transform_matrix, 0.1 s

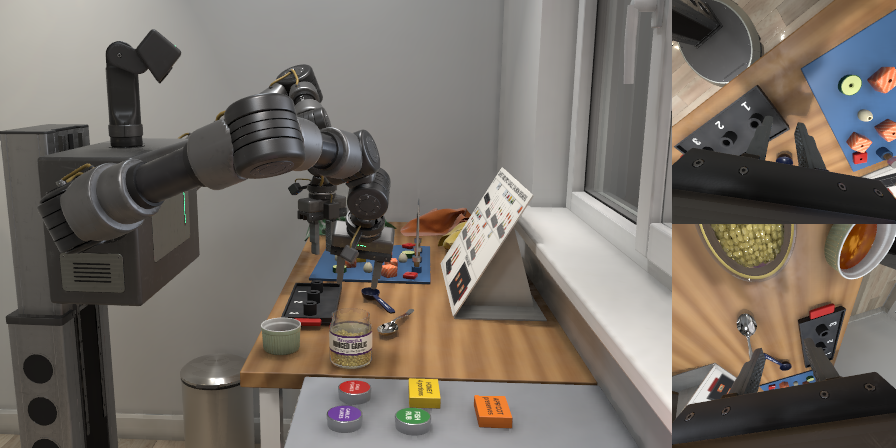R 508 -39 121, -13 45 -88, -99 -4 13, 55. L 400 272 101, 0 0 -100, 71 71 0, 32. Base. Camera 613 -1344 511, -11 97 -21, 99 11 0
right matrix: -0.022 -0.991 -0.132 0.508 -0.892 -0.040 0.450 -0.039 -0.452 0.128 -0.883 0.121; gripper: 0.055
left matrix: -0.706 0.708 0.000 0.400 0.708 0.706 0.000 0.272 0.000 -0.001 -1.000 0.101; gripper: 0.032
base: 0.000 0.000 0.000

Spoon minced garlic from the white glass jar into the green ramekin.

right matrix: 0.135 -0.969 -0.205 0.533 -0.823 -0.225 0.522 0.012 -0.552 0.098 -0.828 0.107; gripper: 0.047
left matrix: -0.706 0.708 -0.001 0.400 0.708 0.706 -0.001 0.272 0.000 -0.002 -1.000 0.102
